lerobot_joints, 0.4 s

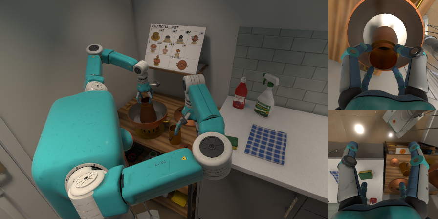R joints 98 31 -65 91 101 -99 -8, 417 -32 343, 0 0 -100, 0 100 0, 126, tips 0 -73 123, 72 0 123, 0 72 123, -72 0 123. L joints 65 108 -66 134 -81 78 -22, 302 420 252, 2 4 -100, 43 -90 -3, 68, tips 0 40 123, 40 0 123, 0 -41 123, -41 0 123. Torso joints 502. Base. Camera 162 -586 882, 20 79 -58, 96 -29 -6
{"right_j1.pos": 97.7, "right_j2.pos": 31.3, "right_j3.pos": -64.9, "right_j4.pos": 91.3, "right_j5.pos": 101.1, "right_j6.pos": -99.4, "right_j7.pos": -8.3, "right_grip.pos": 100, "right_thumb_x.pos": 0.0, "right_thumb_y.pos": -72.6, "right_thumb_z.pos": 123.2, "right_index_x.pos": 72.4, "right_index_y.pos": 0.0, "right_index_z.pos": 123.3, "right_middle_x.pos": 0.0, "right_middle_y.pos": 72.4, "right_middle_z.pos": 123.3, "right_ring_x.pos": -72.4, "right_ring_y.pos": 0.0, "right_ring_z.pos": 123.3, "left_j1.pos": 65.2, "left_j2.pos": 107.9, "left_j3.pos": -66.1, "left_j4.pos": 133.7, "left_j5.pos": -80.6, "left_j6.pos": 77.7, "left_j7.pos": -22.4, "left_grip.pos": 54, "left_thumb_x.pos": 0.0, "left_thumb_y.pos": 40.2, "left_thumb_z.pos": 122.8, "left_index_x.pos": 40.3, "left_index_y.pos": 0.0, "left_index_z.pos": 123.0, "left_middle_x.pos": 0.0, "left_middle_y.pos": -41.0, "left_middle_z.pos": 123.0, "left_ring_x.pos": -40.8, "left_ring_y.pos": 0.0, "left_ring_z.pos": 122.9, "t1.pos": 502.5, "forward.pos": 0.0, "left.pos": 0.0, "turn_left.pos": 0.0}

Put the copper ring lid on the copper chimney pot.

{"right_j1.pos": 97.7, "right_j2.pos": 31.3, "right_j3.pos": -64.9, "right_j4.pos": 91.3, "right_j5.pos": 101.1, "right_j6.pos": -99.5, "right_j7.pos": -8.3, "right_grip.pos": 100, "right_thumb_x.pos": 0.0, "right_thumb_y.pos": -72.5, "right_thumb_z.pos": 123.2, "right_index_x.pos": 72.3, "right_index_y.pos": 0.0, "right_index_z.pos": 123.3, "right_middle_x.pos": 0.0, "right_middle_y.pos": 72.3, "right_middle_z.pos": 123.3, "right_ring_x.pos": -72.3, "right_ring_y.pos": 0.0, "right_ring_z.pos": 123.3, "left_j1.pos": 66.8, "left_j2.pos": 108.9, "left_j3.pos": -64.3, "left_j4.pos": 133.2, "left_j5.pos": -77.6, "left_j6.pos": 80.2, "left_j7.pos": -23.3, "left_grip.pos": 73, "left_thumb_x.pos": 0.0, "left_thumb_y.pos": 52.0, "left_thumb_z.pos": 122.7, "left_index_x.pos": 52.6, "left_index_y.pos": 0.0, "left_index_z.pos": 123.3, "left_middle_x.pos": 0.0, "left_middle_y.pos": -52.9, "left_middle_z.pos": 123.0, "left_ring_x.pos": -52.8, "left_ring_y.pos": 0.0, "left_ring_z.pos": 122.9, "t1.pos": 502.4, "forward.pos": 0.0, "left.pos": 0.0, "turn_left.pos": 0.0}
